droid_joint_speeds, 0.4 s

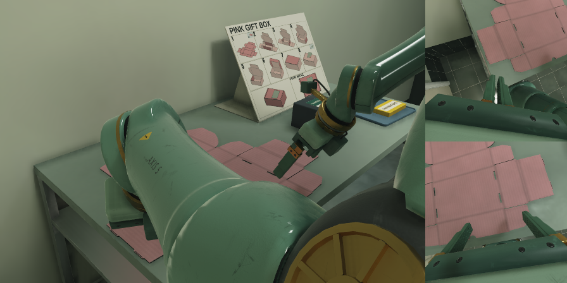R joints 39 20 -90 84 32 -77 107, 409 -74 897, 48 -1 -88, 0 -100 0, 110. L joints -1 41 -22 98 63 -61 2, 394 293 940, 39 -29 -88, -55 -84 3, 7. Torso joints 554. Base. Camera 42 533 1290, 64 -62 -45, -70 -72 1

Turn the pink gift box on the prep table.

[-0.06, -0.16, -0.02, -0.16, -0.34, 0.03, 0.16, 0.00, 0.00, 0.18, 0.09, -0.37, 0.66, 0.40, -1.08, 1.00, -0.003, 0.000, 0.000, 0.000]
